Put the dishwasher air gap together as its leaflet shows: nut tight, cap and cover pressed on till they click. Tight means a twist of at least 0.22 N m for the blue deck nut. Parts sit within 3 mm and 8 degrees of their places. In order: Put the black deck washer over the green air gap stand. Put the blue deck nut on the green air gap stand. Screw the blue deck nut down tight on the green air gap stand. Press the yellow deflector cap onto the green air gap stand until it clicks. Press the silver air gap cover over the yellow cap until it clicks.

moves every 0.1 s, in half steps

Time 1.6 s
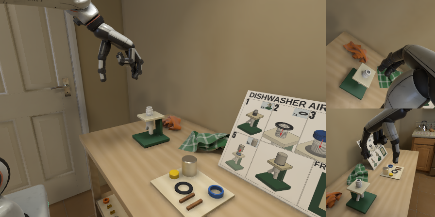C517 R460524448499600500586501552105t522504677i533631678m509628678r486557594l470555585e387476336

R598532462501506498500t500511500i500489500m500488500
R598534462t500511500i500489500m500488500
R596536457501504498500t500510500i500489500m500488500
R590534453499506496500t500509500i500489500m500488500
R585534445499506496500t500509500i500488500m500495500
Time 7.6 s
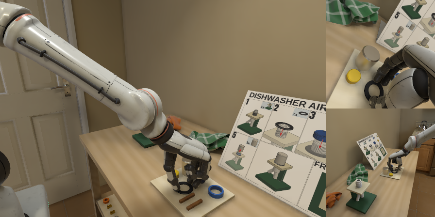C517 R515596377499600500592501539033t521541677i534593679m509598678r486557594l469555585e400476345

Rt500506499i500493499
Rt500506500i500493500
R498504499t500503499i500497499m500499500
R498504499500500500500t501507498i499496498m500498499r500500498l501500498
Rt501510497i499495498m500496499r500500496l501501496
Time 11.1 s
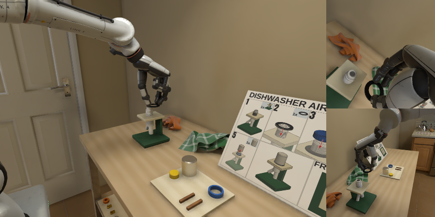C517 R489549453500600499581500558028t519544677i534593679m509594677r486560580l469560572e397476350

R474472588502494501500
R476484581502494501500
R484510551
R492532518504496501500
R498526499
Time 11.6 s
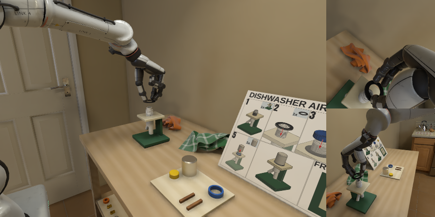C517 R485551468500600499579501562028t520544677i534593679m509594677r486560580l469560572e402478359

hold
hold
hold
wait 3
R499496496
hold
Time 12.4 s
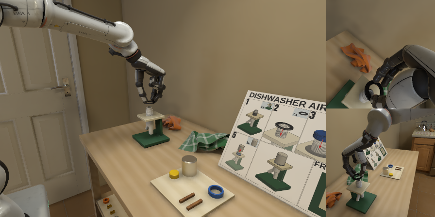C517 R485551468500600500579500562028t520544677i534593679m509594677r486560580l469560572e402477359

hold
hold
R494508498
R492518499
R494522498
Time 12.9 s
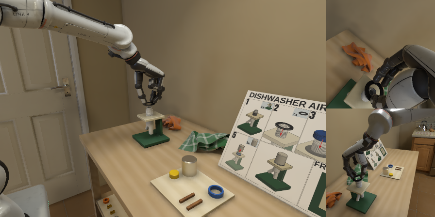C517 R484554468500600500579500562028t520544677i534593679m509594677r486560580l469560572e402477359

R497520497
R499518497
R499516497
R499516497
R499516497
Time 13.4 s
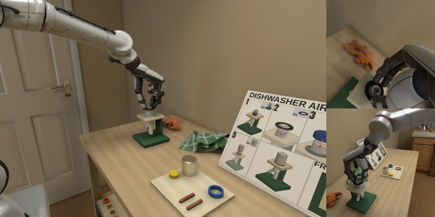C517 R484559468500600500579500562028t519544677i534593679m509594677r486560580l469560572e402477359

R497518497
R497520497
R497528497
R497536497
R497542497
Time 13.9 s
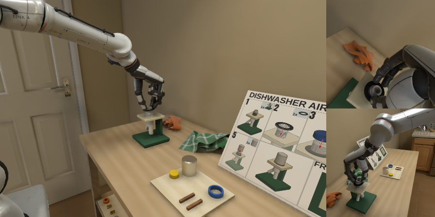C517 R484560469502600501579497562028t519542677i534591678m509593674r486560580l469560572e402477359

R495546496
R495546494496502505500
R495546494
hold
hold
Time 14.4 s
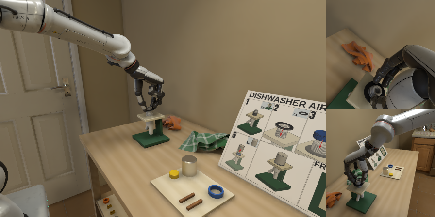C517 R484560469504600502579496561028t519542677i534590678m509592673r486560580l469560572e402477359

R494534494
R494522492
R496510492
R495502494
R497496495
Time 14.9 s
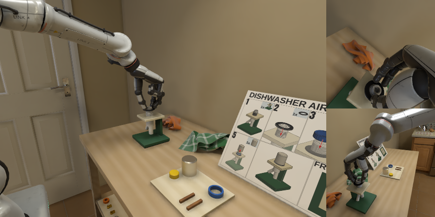C517 R484560468501600500579499561028t519545676i535593679m509594677r486560580l469560572e402478359

R499494496
R499494496
hold
hold
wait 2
R501500498
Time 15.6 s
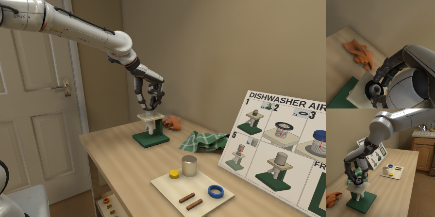C517 R484559468500600500579500561028t519545676i535593679m509594677r486560580l469560572e402477359

R503504499
R503508499
R501510498
R499510497
R501508498
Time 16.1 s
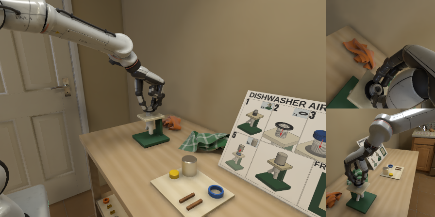C517 R484561468500600500579500561028t519545676i535593679m509594677r486560580l469560572e403478360

R501508498
R501510496
R499510496
R501510496
R501510496
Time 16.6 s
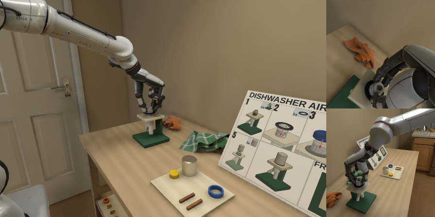C517 R484564468500600500579500561028t520544677i535593679m509594677r486560580l469560572e403478360

R501512496
R501512496
R501512498
hold
hold
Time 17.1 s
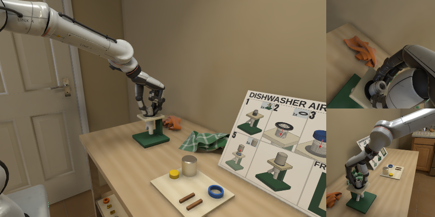C517 R484566468500600500579500561028t520544677i535593679m509594677r486560580l469560572e403478360

hold
R501500498500502500500t502506498i499494498m500501500r500501500l501499501
R501502498500504500500t502498499i499501499m500505500r500498503l502497503
Rt501488500i499508499m500509501r500497509l501498506
Rt501486501i500511500m500509501r500498512l501498507
